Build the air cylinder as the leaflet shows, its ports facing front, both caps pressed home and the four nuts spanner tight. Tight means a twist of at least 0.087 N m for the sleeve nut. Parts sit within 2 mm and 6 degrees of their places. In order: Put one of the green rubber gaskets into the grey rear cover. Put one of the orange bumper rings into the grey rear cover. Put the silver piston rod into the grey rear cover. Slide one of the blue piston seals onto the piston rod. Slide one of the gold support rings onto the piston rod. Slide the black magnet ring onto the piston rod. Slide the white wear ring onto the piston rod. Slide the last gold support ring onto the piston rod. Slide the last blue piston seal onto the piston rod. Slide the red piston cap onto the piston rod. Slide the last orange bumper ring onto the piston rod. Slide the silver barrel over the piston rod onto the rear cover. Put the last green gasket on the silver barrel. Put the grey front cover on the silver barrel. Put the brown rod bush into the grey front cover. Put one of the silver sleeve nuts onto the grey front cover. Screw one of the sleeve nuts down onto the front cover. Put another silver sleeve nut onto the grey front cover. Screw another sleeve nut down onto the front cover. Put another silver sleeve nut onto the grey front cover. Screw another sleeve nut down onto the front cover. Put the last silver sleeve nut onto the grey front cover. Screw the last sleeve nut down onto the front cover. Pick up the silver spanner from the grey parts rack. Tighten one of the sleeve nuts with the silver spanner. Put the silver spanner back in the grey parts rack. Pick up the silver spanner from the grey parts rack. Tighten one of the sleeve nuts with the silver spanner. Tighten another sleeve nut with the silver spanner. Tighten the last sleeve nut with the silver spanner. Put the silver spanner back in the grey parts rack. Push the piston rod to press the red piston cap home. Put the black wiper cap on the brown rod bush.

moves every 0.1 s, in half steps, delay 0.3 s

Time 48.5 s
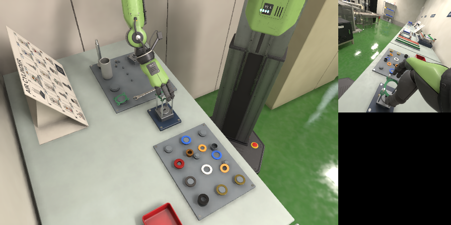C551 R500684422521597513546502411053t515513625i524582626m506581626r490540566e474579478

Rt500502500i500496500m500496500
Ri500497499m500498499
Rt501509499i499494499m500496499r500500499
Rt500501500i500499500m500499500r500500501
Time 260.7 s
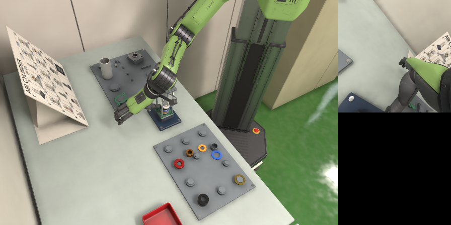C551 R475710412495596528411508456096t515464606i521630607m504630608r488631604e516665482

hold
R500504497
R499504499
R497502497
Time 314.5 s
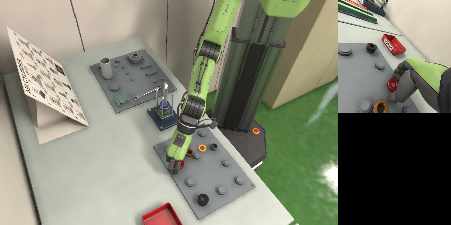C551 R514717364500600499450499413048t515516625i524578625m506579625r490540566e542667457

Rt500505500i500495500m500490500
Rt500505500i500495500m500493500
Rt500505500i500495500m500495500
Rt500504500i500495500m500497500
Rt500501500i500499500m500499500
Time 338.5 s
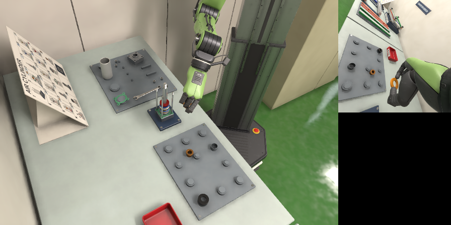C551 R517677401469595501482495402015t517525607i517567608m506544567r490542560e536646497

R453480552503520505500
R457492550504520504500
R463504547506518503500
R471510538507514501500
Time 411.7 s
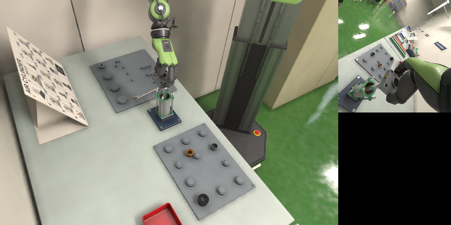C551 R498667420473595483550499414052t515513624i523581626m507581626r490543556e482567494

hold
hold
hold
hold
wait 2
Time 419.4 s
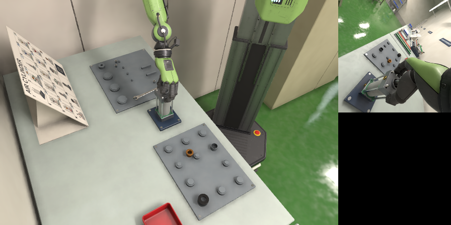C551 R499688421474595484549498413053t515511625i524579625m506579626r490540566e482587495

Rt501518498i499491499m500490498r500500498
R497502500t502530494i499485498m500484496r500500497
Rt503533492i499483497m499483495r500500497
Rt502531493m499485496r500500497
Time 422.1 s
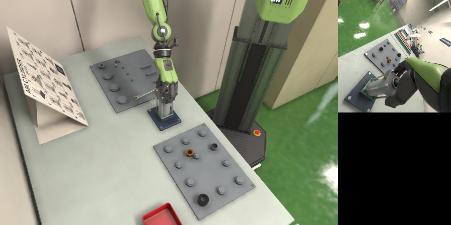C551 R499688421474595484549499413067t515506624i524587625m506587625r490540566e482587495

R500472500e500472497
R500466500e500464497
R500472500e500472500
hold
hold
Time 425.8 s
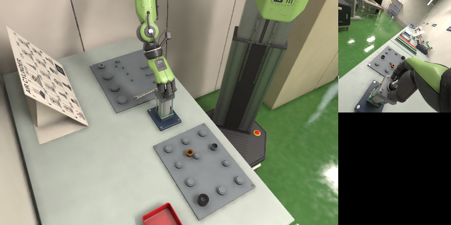C551 R500683421500600500550500413034t514520624i524570625m506569624r490540566e484579484

R499458507t501496502i500502501m500504502r500500502e496462510
R502442504i501506501m500506502e498454509
R503440503t499489503e499452504
R500446503t500496500e500452500
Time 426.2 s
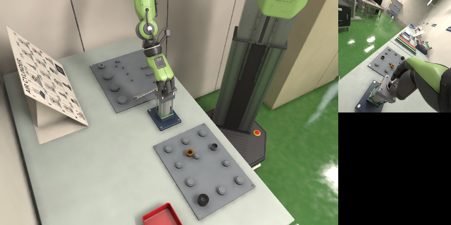C551 R500679421501600500550500413016t516534622i523565625m506564624r490540563e484573486

R499450504t500499500e500454500
R499452504e500456500
R499460504e500456500
R502474504e500470500
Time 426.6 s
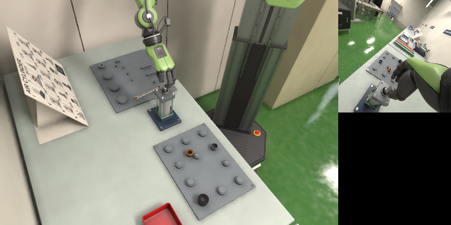C551 R500668421501600500550499413031t515524624i524570625m506570625r490540566e484563486

hold
hold
R499502499
hold
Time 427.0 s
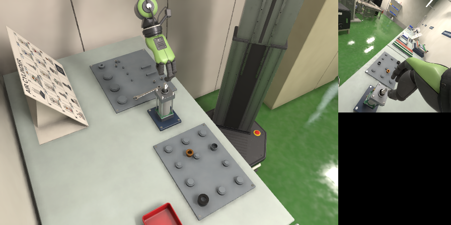C551 R500662422500600500550500413031t515523625i524570625m506570625r490540566e484557486

hold
R497500500496504502500
R493504499492508503500t500499500i500501500m500501500
R486506501486512506500
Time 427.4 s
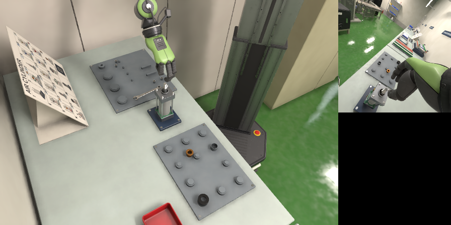C551 R500662422500600500550500413031t515523625i524570625m506570625r490540566e484557486

R482508502482516508500m500501500
R479508503479520511500
R482508502478524513500t500499500i500501500m500501500
R482504502478524513500
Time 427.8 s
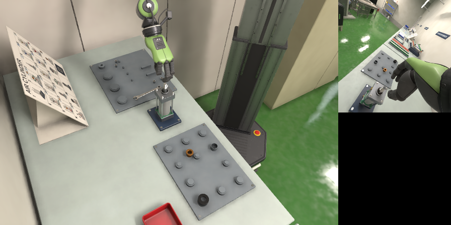C551 R497663421496600491542494410033t515523625i524571625m506571625r490540566e482562494

R482504500478524513500t500499500i500501500m500501500
R480502498477524511500
R481502497478526510500t500499500i500501500m500501500
R486500495481526510500
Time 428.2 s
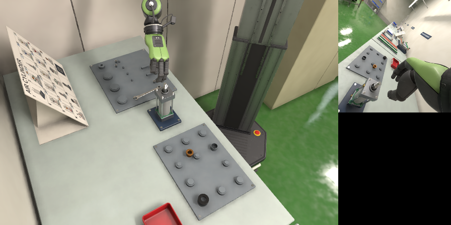C551 R493664421486597479530484406034t515522625i524572625m506572625r490540566e481571505

R487502491481526510500t500499500m500501500
R489504485481528507500
R493508478480530504500t500499500i500501500
R496512472483530501500
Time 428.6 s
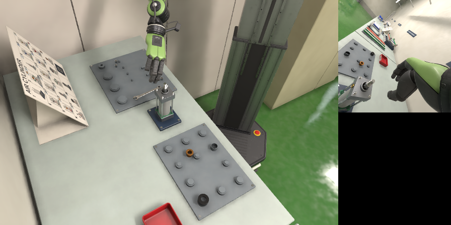C551 R488664420473591468511470405036t515521625i524573625m506573625r490540566e486594523

R499516462484528499500t500499500m500501500
R503522452487528496500t500499500
R508528440493526493500t500499500i500501500m500501500
R516536431498524490500
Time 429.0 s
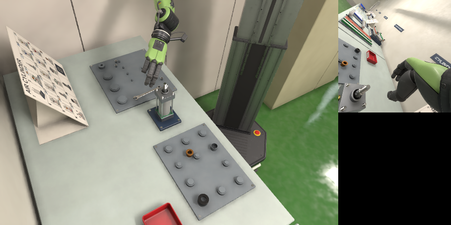C551 R487667415465586463492458410038t515521625i524573625m506573625r490540566e500622527

R523544424502522486500t500499500m500501500
R529552426508516483500
R535558432512512481500t500499500i500501500
R539562438515508481500
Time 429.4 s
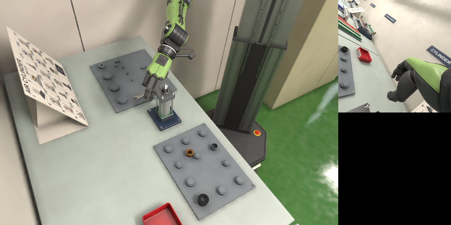C551 R490674401465588468473457414040t515520625i524574625m506574625r490540566e520647511

R544562445515504481500t500498500i500501500m500501500
R550562451516502482500
R554562455517500481500i500501500
R559560459517500481500
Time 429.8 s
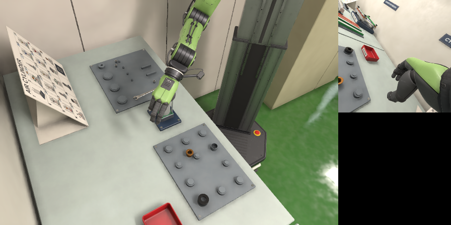C551 R497686390474594477463469413041t515519625i524575625m506575625r490540566e532654496

R563558463516500479500m500501500
R562554470515498481500
R558548477515498484500t501499500i500501500
R547538483512498487500
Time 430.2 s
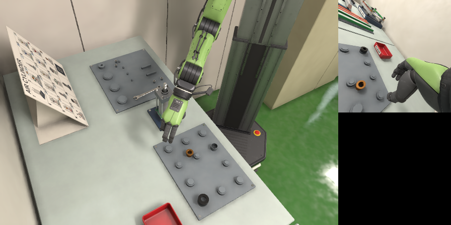C551 R510700380489599491459487410044t514518625i524576625m507576626r490540566e544656477

R535526488508498491500t500499500
R519514493504498496500
R507504498
hold
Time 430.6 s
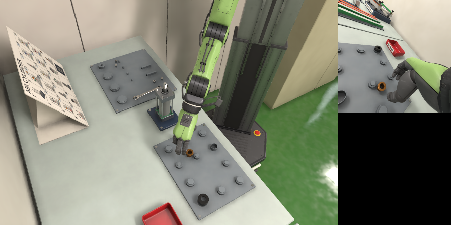C551 R521709376499600499460499408045t515517625i524577625m507577626r490540566e549654470

hold
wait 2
R503504500
R508510500500498500500
R511518499500496500500
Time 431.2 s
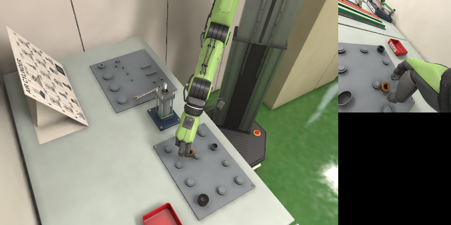C551 R522709376500600500460500408045t515517625i524577625m507577626r490540566e550654469

R513524501
R511528499500498500500
R508528500500498500500
R504522498
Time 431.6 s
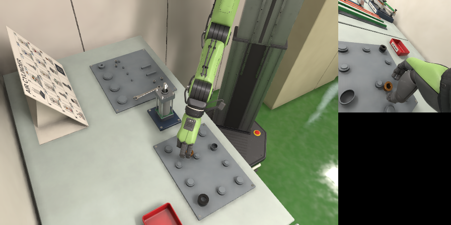C551 R524713376500600500462500408045t515517625i524577625m507577626r490540566e551654469

R500516500
hold
R500502500
hold
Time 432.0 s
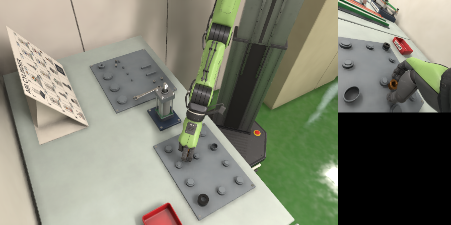C551 R525718376500600500463500407045t515517625i524577625m507577626r490540566e551654468

hold
Rt500509500i500491500m500491500
Rt500512500i500488500m500487500
Rt500512500i500487500m500487500
Rt500502499i499498499m500498499
Rt500504499i499497499m500498499r500500498
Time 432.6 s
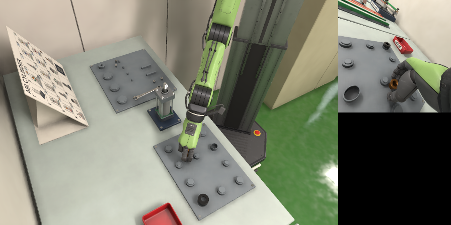C551 R525718376500600500463500407031t515524625i524569626m507569626r490540566e551654468

Rt500499500i500499500r500500501
Rt500504499i500497500m500496499r500500499
Rr500501498
Rr500500497
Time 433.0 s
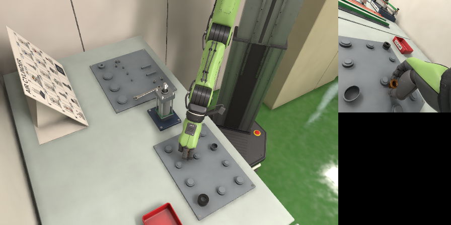C551 R525718376500600500463500407021t515528624i523564625m507565625r490540565e551654468

Rt500502500r500500497
Ri500498500r500500498
Rr500501498
hold
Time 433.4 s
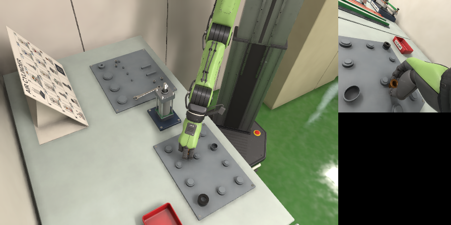C551 R525718376500600500463500407018t515530624i524563625m507563625r490540562e551654468

R500494500t500503500m500498500
R500482500
R499466501t500504499
R497450503500502500500i500498500m499497500
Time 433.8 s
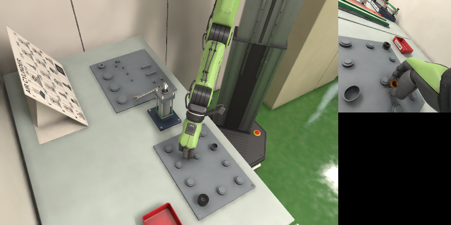C551 R525718376500600500463500407018t515529624i524562625m507562625r490541561e551654468

R489442509499508499500
R477442522499514499500i499497499m500497499
R468444533500518497500
R466444534500520497500
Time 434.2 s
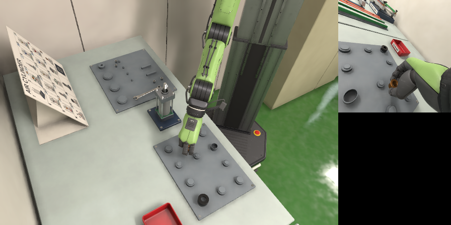C551 R524708377500600499461499408017t515530624i524562626m506562626r490541561e551655470

R469442534499520499500
R472442534499520499500
R474442535499520499500
R474442535499520499500
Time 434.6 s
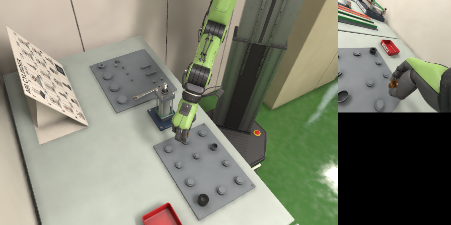C551 R517696384502600498449499414016t515530624i523561625m506561625r490541561e546656477

R474442538499520499500
R475444540500520500500
R474444541499520501500
R475444542499520501500
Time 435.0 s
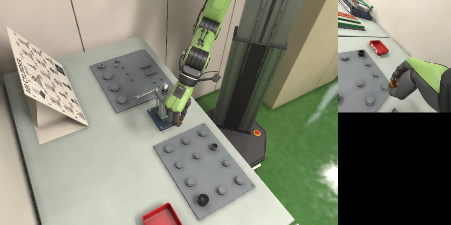C551 R512684391502600496437498423016t515530624i523561625m507561625r490541561e540655482

R477448547499522501500
R479454551499524501500
R479462556497524503500
R481474563500522503500
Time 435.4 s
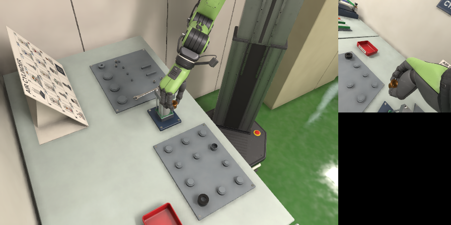C551 R507673400501600494426497433016t515530624i523561625m507561625r490541561e533654487

R484486566503520503500
R486498563504518501500
R489506554506514503500
R492508539504510501500
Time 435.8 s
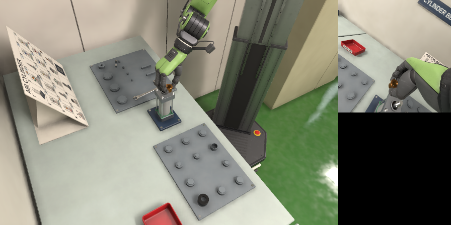C551 R503667413498600493416495446016t515530624i523561625m507561625r490541561e526651497

R496506523504506501500
R499502510
hold
hold
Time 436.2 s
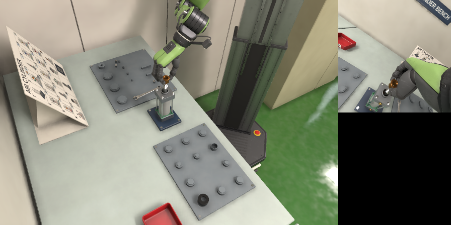C551 R501668422497600496412495453016t515530624i523561625m507561625r490541561e522649504

R500502500501498501500
R500504500501496501500
R500506500502492504500
R500510500502488504500
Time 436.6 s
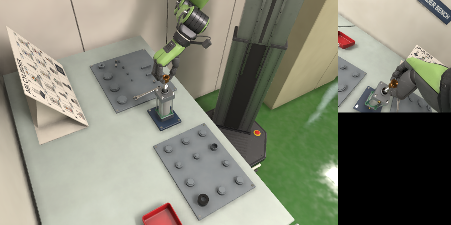C551 R501668422496600497412496453016t515530624i523561625m507561625r490541561e522649504

R500516500502488504500
R500520500500490503500
R501522501499492501500
R503522500500494500500i500499500
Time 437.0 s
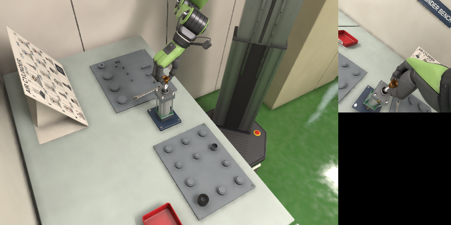C551 R501670422494600498415494447016t515530624i523561625m507561625r490541561e522649506

R501518499500496500500
R500512500500496500500
hold
hold
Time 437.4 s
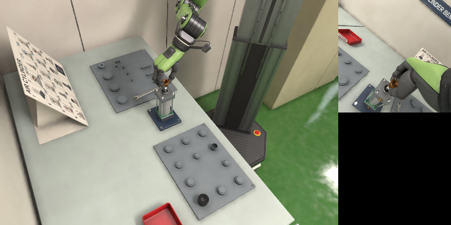C551 R501675422494600498418494442017t515530624i523561625m507561625r490541561e523649509

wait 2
R501502499
R501504499
R501508499
R501510499500498500500
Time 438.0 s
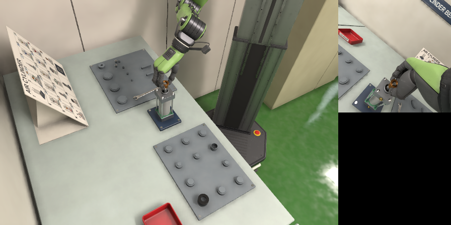C551 R500676422494600498419494442017t515530624i523561625m507561625r490541561e524649510

R501514499500496500500
R503516500500496500500
R503516500500496500500
R501514499
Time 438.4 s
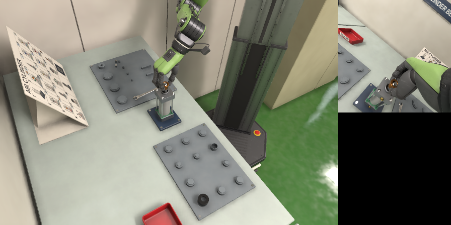C551 R501677422494600498420494441017t515530624i523562625m507561625r490541561e524649510

R500508500500498500500
hold
hold
hold
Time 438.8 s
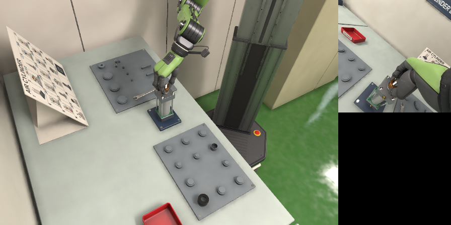C551 R501681422494600498421494439016t515530624i523561625m507561625r490541561e525650511

hold
Rt500501500m500499500
Rt500498500i500501500m500501500
Rt500497500i500503500m500503500
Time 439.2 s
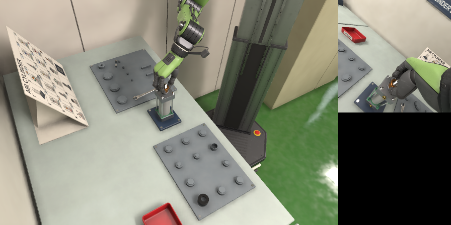C551 R501681422494600498421494438014t515532624i523561625m506560625r490541561e525650511

Rt500496500i500505500m500505500
Rt500493500i500508500m500508500r500500501
Rt500492500i500509500m500509500r500499503
Rt500493500r500499504
Rt500497500
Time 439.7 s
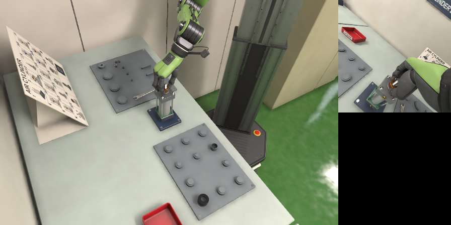C551 R501681422494600498421494438021t515528624i523565625m507564625r490541561e525650511

Rr500500502
Rt500500501
Rr500500501
hold
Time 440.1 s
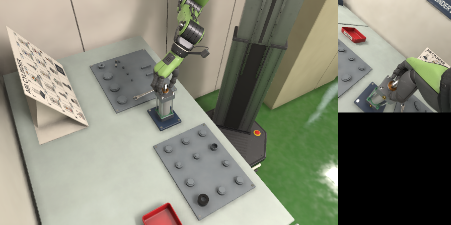C551 R501681422494600498421494438036t514521624i523573625m507572625r490540565e525650511

hold
R499496501503508497500
R499492501503516494500t501504500i500496500m500497500
R499492501502520491500t501509499i500497500
R499492501502520491500t500503500
R497496500503514494500t500508498i500496499m500496499
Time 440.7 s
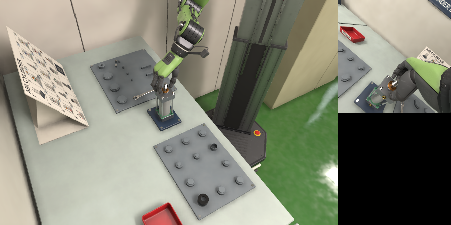C551 R501680422496600499418496443035t515522625i523572625m507571625r490540566e525650509

R500498500t500498500i500499500m500500501
hold
Rt500500501i500498501m500497501
R500500500i500496501m500494500
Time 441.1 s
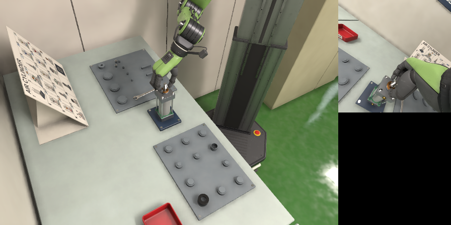C551 R501679422500600500413500451023t515529623i523568625m507568625r490540566e525650506

Rt500504500i500495500m500494499
Ri500497499m500498499
Rt501512497i499493498m499494498r500500498
Rt500501500i500499500m500499500r500500501
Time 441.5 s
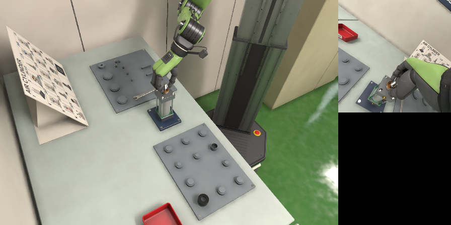C551 R501679422500600500413500451020t515529624i523565626m507563625r490540566e525650506

Rt500508498i500495499m500496499r500500499
Rt501512496i499493498m500495498r500500497
Rt501510496i499495498r500500497
Rt501507498i499495499m500496499r500500497
Rt500504499i500497499m500497499r500500497
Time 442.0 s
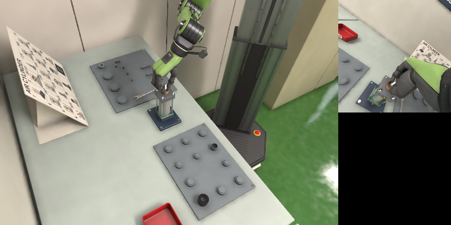C551 R501679422500600500413500451010t515535623i523560625m506560624r490540565e525650506

Rt500503500m500498500
Rt500502500i500498500m500499500r500501497
Rt500501500i500499500m500501500
R500504500t500499500i500500501r500501500
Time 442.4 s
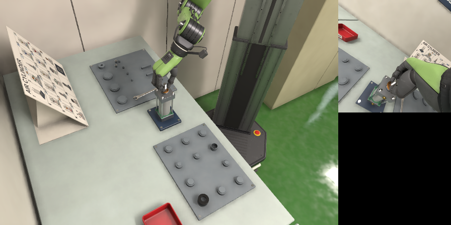C551 R501679422500600500413500451009t515535623i523559625m506559624r490540560e525650506

R500508500500498500500r500500502
R500510500t500499500r500500503
R500510500500498500500i500499499r500499503
R500510500500496500500
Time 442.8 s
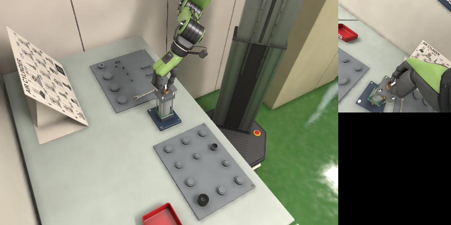C551 R501679422500600500413500451011t515533624i524560626m506560624r490542559e525650506

R500512500m500500501r500500502
R500512500m500501502r500500502
Rt500502500m500501502
Rt500503500
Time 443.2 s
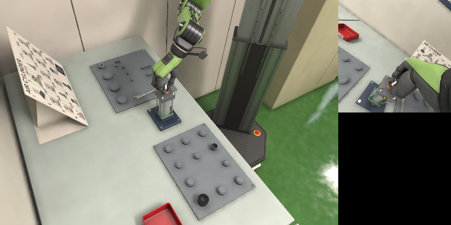C551 R501680422500600500414500449012t515533624i524559625m506559623r490541562e526650507

Rr500500499
R500510500t500502499m500501501
R500498500501504499500t500500499m500500501
R500482500501508499500t500499500m500500499r500500501
R500456500500512500500t500498501i500502500m500501500
R499436501499516501500i500501500
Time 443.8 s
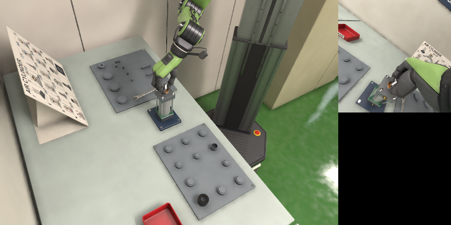C551 R501680422499600500414499449011t515533624i524559625m506559623r490541563e526650507

R490434520499522504500t500493500i500508500m500508501r500500501
R478446539499528507500t500496500i500505500m500506501r500500501
R473472554500534506500t500489500i500512500m500513501r500500502
R478496558500536503500t500497500i500504501m500504501
